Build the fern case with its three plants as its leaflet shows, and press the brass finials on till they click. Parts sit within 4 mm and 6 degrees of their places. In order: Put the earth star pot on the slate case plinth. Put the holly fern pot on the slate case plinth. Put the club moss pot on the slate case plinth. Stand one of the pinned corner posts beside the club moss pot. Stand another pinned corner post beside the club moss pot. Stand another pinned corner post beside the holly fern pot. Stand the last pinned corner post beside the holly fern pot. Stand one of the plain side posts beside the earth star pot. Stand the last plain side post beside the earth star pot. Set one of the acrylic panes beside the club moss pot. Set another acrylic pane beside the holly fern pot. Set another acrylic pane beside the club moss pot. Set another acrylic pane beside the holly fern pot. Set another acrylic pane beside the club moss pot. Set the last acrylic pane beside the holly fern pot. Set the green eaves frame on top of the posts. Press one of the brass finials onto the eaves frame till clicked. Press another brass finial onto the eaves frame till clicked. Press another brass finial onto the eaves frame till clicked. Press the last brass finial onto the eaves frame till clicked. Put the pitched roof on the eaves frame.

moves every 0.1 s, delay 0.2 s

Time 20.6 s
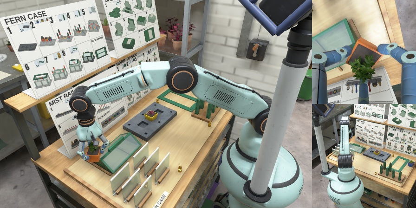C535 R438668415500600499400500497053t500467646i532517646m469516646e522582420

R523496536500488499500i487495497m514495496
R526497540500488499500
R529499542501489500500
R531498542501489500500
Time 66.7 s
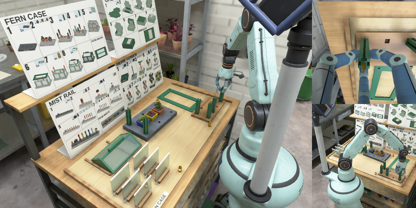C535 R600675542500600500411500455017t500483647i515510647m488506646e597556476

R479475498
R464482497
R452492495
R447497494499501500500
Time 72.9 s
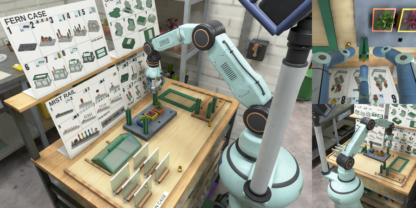C535 R498665527504600498408503461038t500473647i523514647m477513647e552570470

R548489483500499500500
R551498482500498501500
R552503481
R551504480500499500500
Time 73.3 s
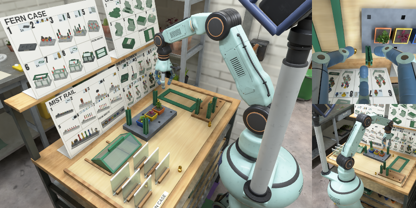C535 R513655522503600499409502459042t500471647i525515647m475514647e563557462

R551505480
R551505481500499500500
R552504483500499500500
R554503484500499500500
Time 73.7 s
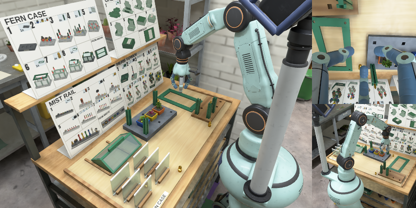C535 R538657512501600499409501458042t500471647i525515647m475514647e579546451

R552503483500499500500
R549503483500498499500
R542507485
R534513488500499500500
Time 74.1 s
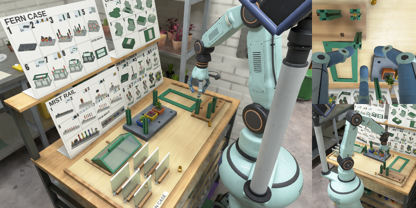C535 R559659506500600500410500456043t500471647i525515647m475514647e587542444

R520517493
R507517498
R501511500
hold
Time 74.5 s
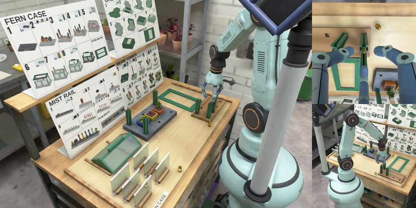C535 R573664501499600500411499455043t500471647i525515647m475514647e591540441

R500500500
hold
R499502501
R498510501
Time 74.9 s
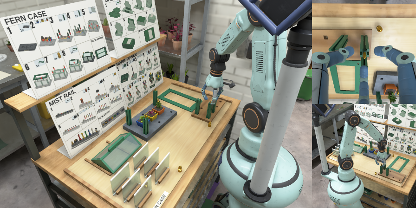C535 R574666501500600500411500455043t500471647i525515647m475514647e590541443

R498518501t500506500i495497500m505497500
R499521501500501499500
R499519500t500506500i495497500m505497500
R499512499t500506500i495497500m505497500
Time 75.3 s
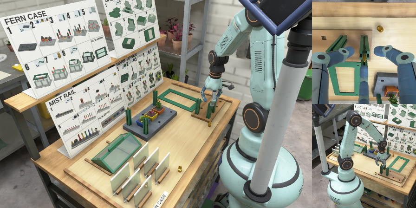C535 R573671501500600500411500455040t500472647i524514647m476514647e589542447

Rt500505500i495497500m505497500
Rt500506500i494497500m505497500
Rt500506500i494496500m505497500
Rt500500499i499499499m505497500
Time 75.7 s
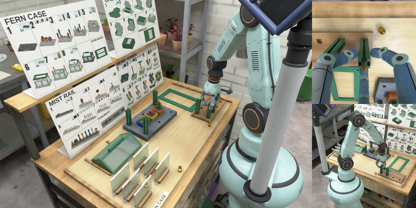C535 R573676501501600500411501455024t500481647i518510647m483510647e587544451

Rt500499499m505497499
Rm506497499
Rt500507498i492495497m505498498
Rt500511497i487492495m507496496
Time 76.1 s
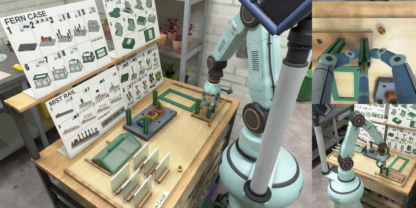C535 R573676501501600500410501455020t500481647i517511648m487507647e587544451

Rt500511496i487492494m507496495
Ri488491494
Rt500509496m508496495
R500498500i489490494
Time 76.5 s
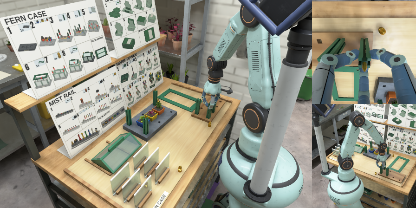C535 R573676501501600500410501455016t500483647i515511647m489506646e587544451

R500490500
R500481501
R499471500
R499462499
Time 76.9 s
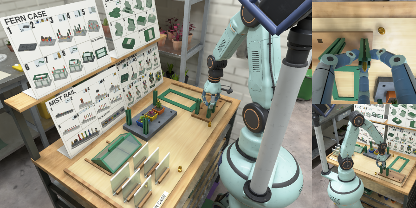C535 R573674501501600500411501455015t500483647i515510647m489506646e588543449

R497455500
R493452501t500511495i488488492m509495495
R482458503t500512494i486487491m510494494
R471467506
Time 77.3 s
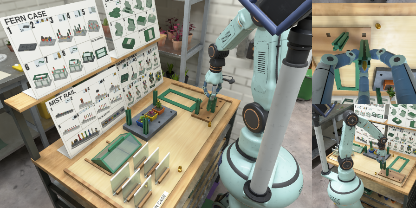C535 R572658501500600500410501456015t500483647i515510647m490506646e592539438

R461483508499501500500
R455498509500502501500
R452507510500502501500
R452510510500502501500
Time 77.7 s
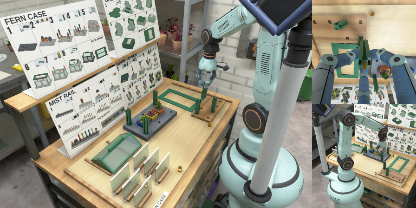C535 R558644503501600500410501457015t500483647i515510647m490506646e590539436

R451510511500502501500
R450511511500502501500
R452516510i487486491
R457523507500501501500
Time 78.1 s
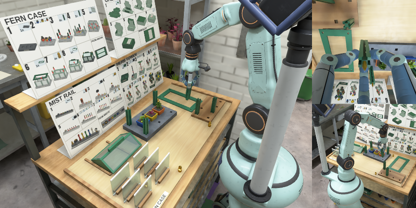C535 R540647507501600500409501459015t500483647i515510647m490506645e582543444

R470531503500501501500
R483535501
R494529500m509495495
R500521499
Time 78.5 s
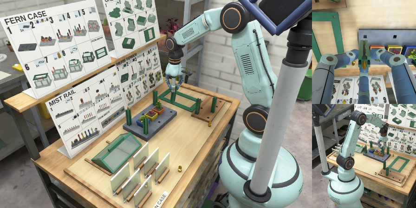C535 R522657510501600499408501461015t500483647i515509647m490506645e570550454

R501511499
Rt501513494m508495496
hold
hold
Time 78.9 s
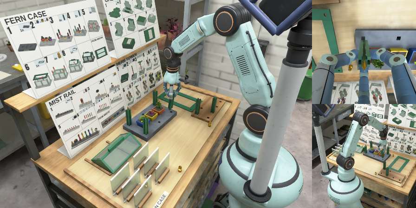C535 R520666510500600500408500461015t500483647i515509647m490506645e566553457

R501501501499500499500
R500503502498500497500
R500505503497500496500
R500505503497500496500
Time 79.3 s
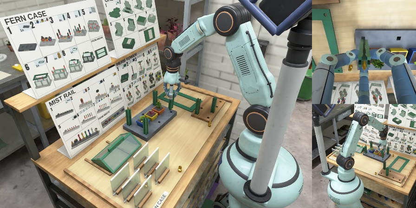C535 R520667510501600499408500461015t500483647i515509647m490506646e566553457

R500504502497500497500
R500503502498500498500t501513494i486486491m507495496
R500502502499500498500
hold
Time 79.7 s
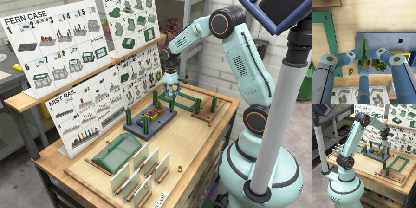C535 R520669511507600494408504461015t500483647i515509647m490506646e563556461

hold
hold
R500499499500499501500t501513494m506496497
R499499498500499502500
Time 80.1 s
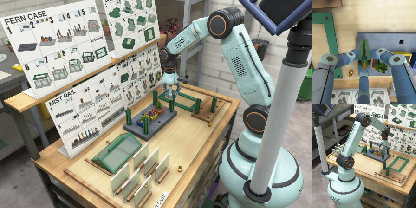C535 R521669511508599494408505461015t500483647i515509647m490505646e563557462

hold
hold
hold
R500503500501499501500
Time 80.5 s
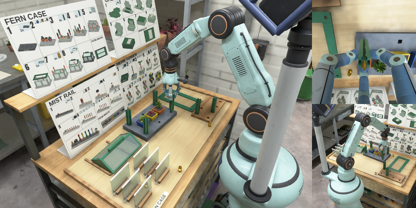C535 R520669511506600494409503460015t500483647i515509647m490506646e563556461

R500507500
R500510500501500501500
R501511500
R501507500
R500502500
